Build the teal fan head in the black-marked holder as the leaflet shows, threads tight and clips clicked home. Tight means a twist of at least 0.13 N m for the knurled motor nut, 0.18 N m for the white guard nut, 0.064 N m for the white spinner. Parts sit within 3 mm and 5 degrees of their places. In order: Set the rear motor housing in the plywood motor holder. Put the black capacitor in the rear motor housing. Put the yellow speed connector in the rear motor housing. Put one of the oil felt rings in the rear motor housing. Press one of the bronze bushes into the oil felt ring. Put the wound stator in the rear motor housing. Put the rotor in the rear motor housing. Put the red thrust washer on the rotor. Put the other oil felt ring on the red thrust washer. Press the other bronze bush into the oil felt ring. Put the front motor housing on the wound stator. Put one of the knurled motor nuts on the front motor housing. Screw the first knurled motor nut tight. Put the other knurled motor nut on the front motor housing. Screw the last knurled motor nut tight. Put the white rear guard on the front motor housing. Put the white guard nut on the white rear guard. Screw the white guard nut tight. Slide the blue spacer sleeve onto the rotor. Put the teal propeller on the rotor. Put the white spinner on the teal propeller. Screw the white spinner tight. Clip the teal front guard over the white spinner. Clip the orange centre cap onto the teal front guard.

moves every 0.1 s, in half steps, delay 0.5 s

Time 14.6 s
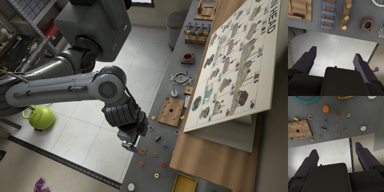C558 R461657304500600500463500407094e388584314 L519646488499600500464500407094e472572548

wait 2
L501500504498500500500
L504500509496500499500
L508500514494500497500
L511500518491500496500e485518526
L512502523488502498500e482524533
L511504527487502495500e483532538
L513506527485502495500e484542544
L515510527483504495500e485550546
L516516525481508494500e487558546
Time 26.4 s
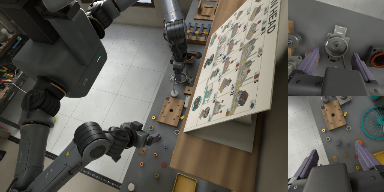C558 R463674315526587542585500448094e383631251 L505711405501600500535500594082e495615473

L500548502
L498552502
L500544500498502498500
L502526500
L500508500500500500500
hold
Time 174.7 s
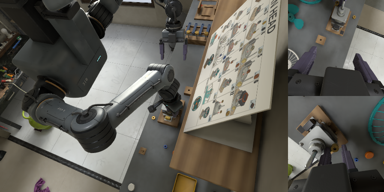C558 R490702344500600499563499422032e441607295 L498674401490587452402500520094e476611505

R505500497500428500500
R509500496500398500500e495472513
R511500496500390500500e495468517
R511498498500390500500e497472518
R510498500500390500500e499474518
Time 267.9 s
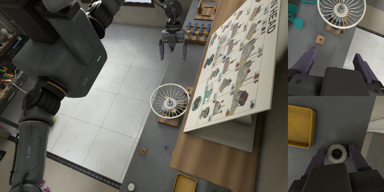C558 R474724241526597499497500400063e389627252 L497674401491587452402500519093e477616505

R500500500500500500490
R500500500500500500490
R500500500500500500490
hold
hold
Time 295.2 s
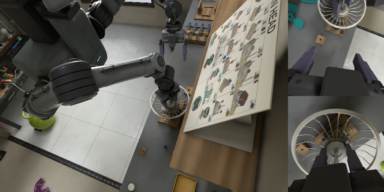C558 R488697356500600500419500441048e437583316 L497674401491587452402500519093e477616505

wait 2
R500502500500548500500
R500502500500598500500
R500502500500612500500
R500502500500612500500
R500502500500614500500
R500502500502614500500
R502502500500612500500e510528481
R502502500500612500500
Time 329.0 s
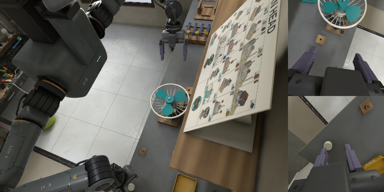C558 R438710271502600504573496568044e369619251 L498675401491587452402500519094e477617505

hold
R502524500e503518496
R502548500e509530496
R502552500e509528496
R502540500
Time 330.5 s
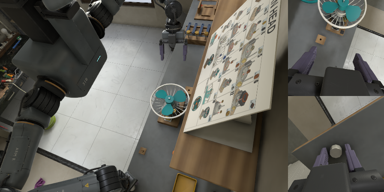C558 R437724268500600500566500575044e372625250 L498675401491587452402500519094e477616505

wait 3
R502482502500498500500
R504464509500492500500
R517452532500470500500
R533446555500444500500
R545442574500426500500
R551440585500414500500e574450518
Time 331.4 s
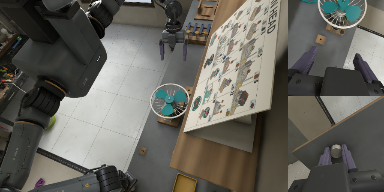C558 R437724268500600500566500575029e372625250 L498675401491587452402500519094e477616505

R553442587500410500500e580442527
R553444587500410502500
R559446588502410502500
R565450589502410500500
R564456591502410500500e583452558
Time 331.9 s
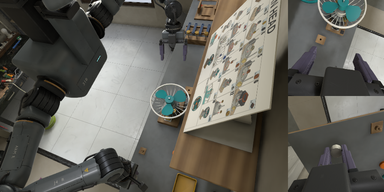C558 R445709282501600500524500597029e384616252 L498675401491587452402500519094e477616505

R562460595500410500500e581452566
R558462594500410498500e573460568
R554464593502412500500e564464571
R552464595502412500500
R553464597500410500500
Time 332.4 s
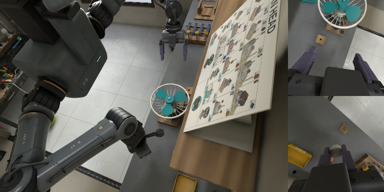C558 R461694307500600500440500580029e408602265 L498675401491587452402500519094e477617505

R553468599500410500500
R551470599500414498500
R542478581500428498500
R528492558500446500500
R515514531502470500500
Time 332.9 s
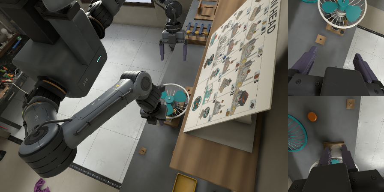C558 R477683333499600500400499506029e427591287 L498675401491587452402500519094e477617505

R504528511
R500522500
R500508500500500500500
R500500500
hold
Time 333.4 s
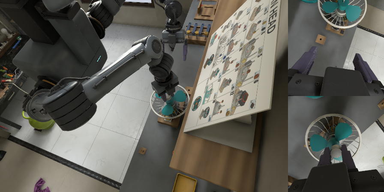C558 R488678355500600500418499443029e436588305 L498675401491587452402500519094e477617505

hold
hold
R498504498
R498508498
hold
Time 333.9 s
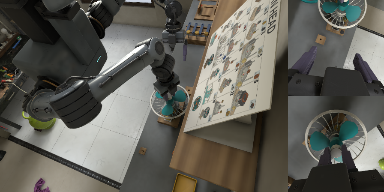C558 R488682356499600500419500441029e437589305 L498675401491587452402500519094e477617505

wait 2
R500504500
R500508498
R500512498
R500514500
R500510500
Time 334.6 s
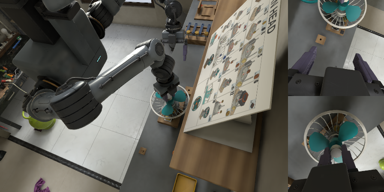C558 R488683355499600500419500441029e437590305 L498675401491587452402500519094e477617505

hold
hold
R500506498
R500508498500508500500
R500508498500548500500e505508497
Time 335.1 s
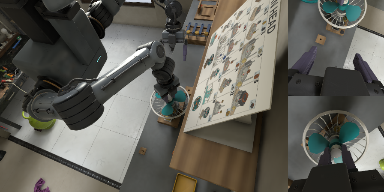C558 R488685355499600500419500441029e438591305 L498675401491587452402500519094e477617505

R500508498498592500500
R500508498498610500500
R500508498500614498500e503514492
R500508498500614498500e501508494
R500508498500614500500e503506496
R500508498500614500500e502506498
R500508498498614500500e500504498
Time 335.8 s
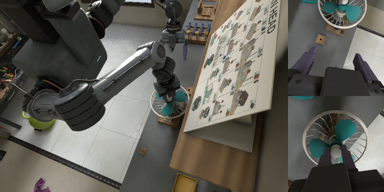C558 R488685355499600500401499485029e439594303 L498675401491587452402500519094e477616505

R500508498498614500500e502506498
R500508498500614500500e500502498
R500508498500614498500e500502498
R500508498498614500500e502502500
R500508498500614500500e502506498
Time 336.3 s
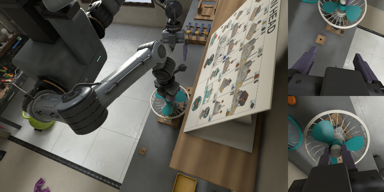C558 R488685355500600501440499580029e439595303 L498675401491587452402500519094e477617505

R500508498500616500500e500504498
R500508498500614500500e502504500
R500508498500614500500e502502500
R500508498500614500500e502506498
R500508498500614500500e502504498
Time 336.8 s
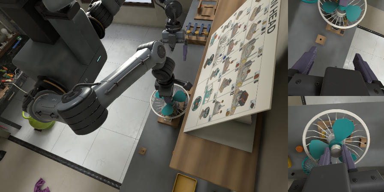C558 R488685355500600500543500590029e439595303 L498675401491587452402500519094e477617505

R500508498500614500500e502504498
R500508498500614500500e500502498
R500508498500614498500e501506496
R498508498498614498500e500504498
R498508498500614500500e502504500
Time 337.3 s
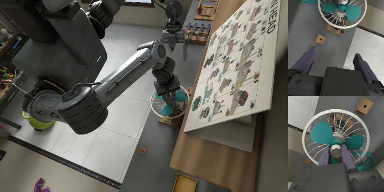C558 R488686355500600500600500503029e439594303 L498675401491587452402500519094e477617505

R500508498500606500500e505512497
R500504498500566500500
R498502498500524500514
R498502498500506500509
hold
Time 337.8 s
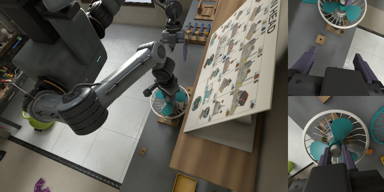C558 R488686355500600500549500413029e439595303 L498675401491587452402500519094e477617505

hold
hold
hold
R502498500500492500500
R502498500500452500500
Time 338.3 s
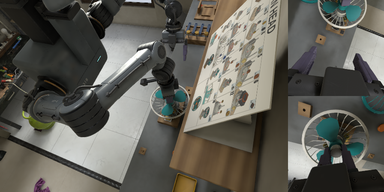C558 R488686355500600500510500401029e440596302 L498675401491587452402500519094e477617505

R500500500500408500500
R500500500500390500500e491472515
R500500500500388500500
R500498500500388500500
R500500500500388500500e490470521
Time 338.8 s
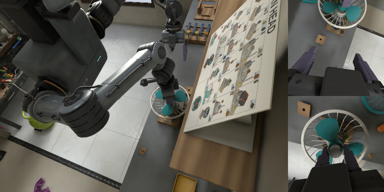C558 R488686355500600500518500402038e439595302 L498675401491587452402500519094e477617505

R500500502500388500500
R500500500500386500500
R500500500500386498500e488474520
R500500502500388498500
R500500500500388500500
